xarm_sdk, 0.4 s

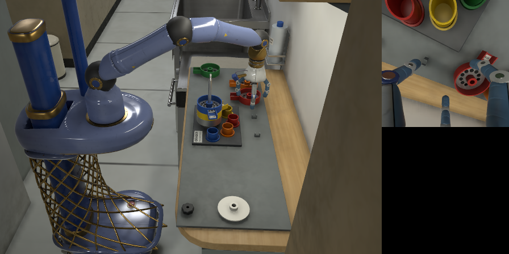R 629 134 933, 0 0 -100, 7 100 0, 107, tips 0 -61 147, 53 31 147, -53 31 147. Base. Camera 433 -1153 1742, -3 80 -60, 100 4 0
arm.set_servo_cartesian([629.5, 134.0, 933.3, 179.8, 0.0, 176.0])
arm.set_gripper_position(640)
arm.move_thumb(0.0, -61.5, 146.6)
arm.move_index(53.0, 30.9, 146.6)
arm.move_middle(-53.1, 31.2, 146.5)
base.move(0.0, 0.0, 0.0)

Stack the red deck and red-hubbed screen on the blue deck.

arm.set_servo_cartesian([629.6, 134.4, 933.3, 179.8, 0.0, 176.0])
arm.set_gripper_position(635)
arm.move_thumb(0.0, -61.1, 146.4)
arm.move_index(52.7, 30.8, 146.6)
arm.move_middle(-52.8, 30.6, 146.5)
base.move(0.0, 52.0, 0.0)
